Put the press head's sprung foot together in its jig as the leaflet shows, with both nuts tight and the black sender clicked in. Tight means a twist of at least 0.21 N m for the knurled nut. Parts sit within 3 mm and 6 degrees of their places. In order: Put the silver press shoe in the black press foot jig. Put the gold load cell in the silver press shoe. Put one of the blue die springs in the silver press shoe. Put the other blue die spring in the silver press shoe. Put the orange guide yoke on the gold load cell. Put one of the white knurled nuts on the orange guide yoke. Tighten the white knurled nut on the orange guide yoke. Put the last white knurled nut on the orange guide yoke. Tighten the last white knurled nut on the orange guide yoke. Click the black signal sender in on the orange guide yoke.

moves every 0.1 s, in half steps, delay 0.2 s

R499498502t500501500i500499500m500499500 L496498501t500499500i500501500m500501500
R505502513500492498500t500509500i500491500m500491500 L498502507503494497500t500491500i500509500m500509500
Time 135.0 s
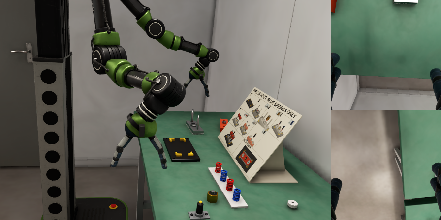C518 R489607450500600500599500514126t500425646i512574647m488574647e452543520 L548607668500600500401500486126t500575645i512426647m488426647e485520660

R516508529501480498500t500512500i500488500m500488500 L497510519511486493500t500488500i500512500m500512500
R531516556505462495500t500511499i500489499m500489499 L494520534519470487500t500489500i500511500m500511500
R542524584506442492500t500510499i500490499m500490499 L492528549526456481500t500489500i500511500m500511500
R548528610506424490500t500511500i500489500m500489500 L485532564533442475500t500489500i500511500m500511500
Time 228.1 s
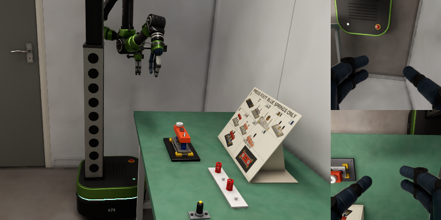C518 R492569610496600504472495596041t500471645i512528646m488529647e448547691 L454608806501600495483505598049t500534645i512467647m488467647e375529808

B510500500
B510500500
B511500500
B511501500
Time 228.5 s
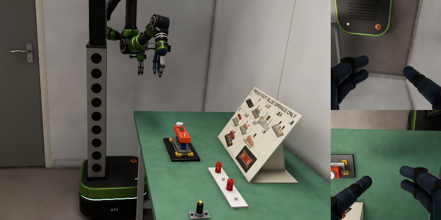C518 R497569611496600504472495596041t500471645i512528646m488529647e452547692 L458608807501600495483505598049t500534645i512467647m488467647e379529809

B511501500
B510500500
B510500500
B511501500
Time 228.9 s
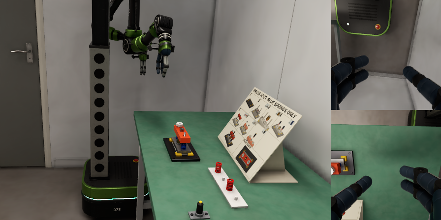C518 R501569612496600504472495596041t500471645i512528646m488529647e456547693 L463608808501600495483505598049t500534645i512467647m488467647e384529810

B511501499
B510500499
B509500500
B508500500
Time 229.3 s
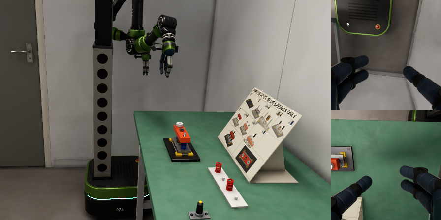C518 R505569613496600504472495596041t500471645i512528646m488529647e461547694 L467608809501600495483505598049t500534645i512467647m488467647e388529811

B508500500
B508500500
B507500500
B506500500
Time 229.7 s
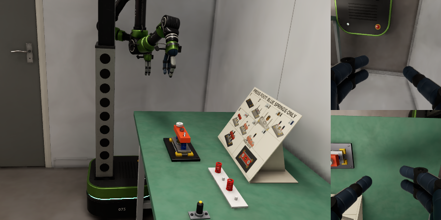C518 R509569613496600504472495596041t500471645i512528646m488529647e464547695 L471608810501600495483505598049t500534645i512467647m488467647e392529812

B505501500
B504501500
B503500500
B502500500
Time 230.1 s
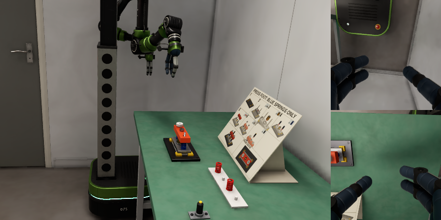C518 R512569614496600504472495596041t500471645i512528646m488529647e467547695 L474608811501600495483505598049t500534645i512467647m488467647e394529812

B502500500
hold
hold
hold
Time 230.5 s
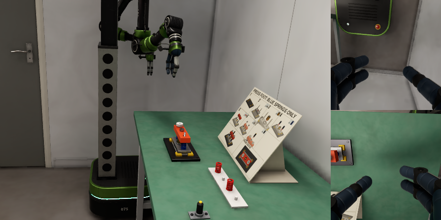C518 R513569614496600504472495596041t500471645i512528646m488529647e468547695 L475608811501600495483505598049t500534645i512467647m488467647e396529813

hold
hold
hold
hold
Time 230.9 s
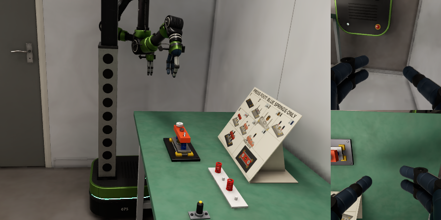C518 R513569614496600504472495596041t500471645i512528646m488529647e468547695 L475608811501600495483505598049t500534645i512467647m488467647e396529813

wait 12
B501501500
B506508499
B515519498
B523528498
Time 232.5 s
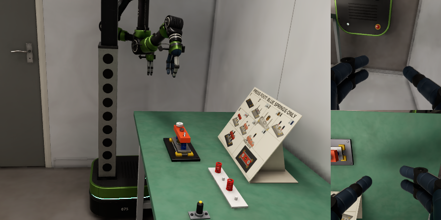C518 R513569615496600504472495596041t500471645i512528646m488529647e469547697 L475608811501600496483504598049t500534645i512467647m488467647e396529814

B524529498
B519523498
B510511499
B507502500
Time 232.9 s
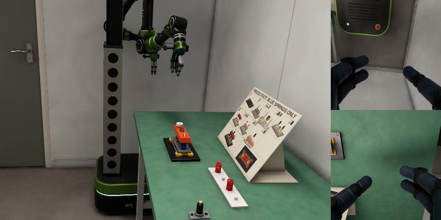C518 R519568627496600503473495596041t500471645i512528646m488529647e474547707 L483608824501600495484505599049t500534645i512467647m488467647e402529823

B512498500
B522498499
B533499499
B543501500
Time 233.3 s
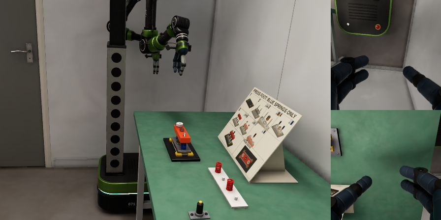C518 R522569628496600504473495596041t500471645i512528646m488529647e479548710 L486607825501600496484505599049t500534645i512467647m488467647e407529829

B550501500
B556501500
B560501500
B562500500
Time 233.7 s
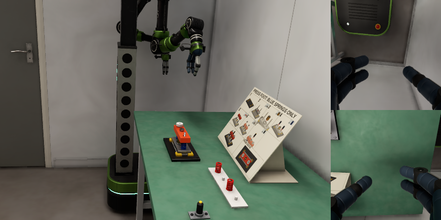C518 R543569632496600504473495596041t500471645i512528646m488529647e495548713 L507608829501600495484505599049t500534645i512467647m488467647e424530830

B563499500
B563500500
B561500499
B557500499
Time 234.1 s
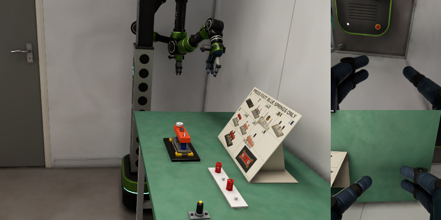C518 R569569636496600504473495596041t500471645i512528646m488529647e522547717 L532608833501600495484505599049t500534645i512467647m488467647e450529835

B551500500
B545501500
B537500500
B528500500
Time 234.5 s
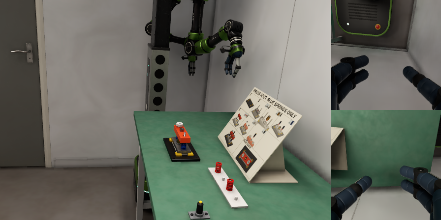C518 R593569641495600504473495596041t500471645i512528646m488529647e546547722 L557608838500600495484505599049t500534645i512467647m488467647e475529840

B518500500
B509500500
hold
hold
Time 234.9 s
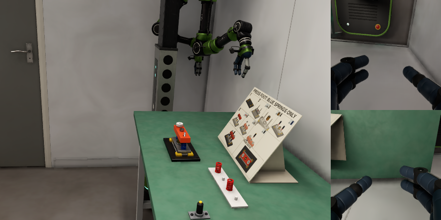C518 R603569642495600504474495596041t500471645i512528646m488529647e559547724 L568608839501600495484505599049t500534645i512467647m488467647e487529842

hold
hold
hold
hold
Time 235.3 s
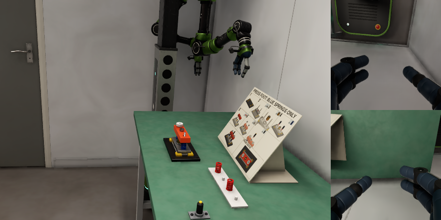C518 R602569642496600504473495596041t500471645i512528646m488529647e559547724 L567608839501600495484505599049t500534645i512467647m488467647e488529842

R500504502 L500504500
R498512500e500512500 L498512500e500512500
R498524500e500526500 L498524500e500526500
R498536500e502540498 L498536500e500540498
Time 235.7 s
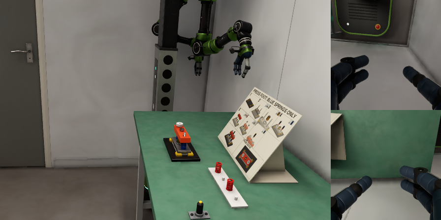C518 R603569642496600504473495596041t500471645i512528646m488529647e559547724 L567608839501600495484505599049t500534645i512467647m488467647e488529842

R500546500e500548500 L500546500e500548500
R500556500e498550502 L500558500e502552500
R500560500e497550505 L500562500e502552500
R500556500e498550502 L500558500e502550500
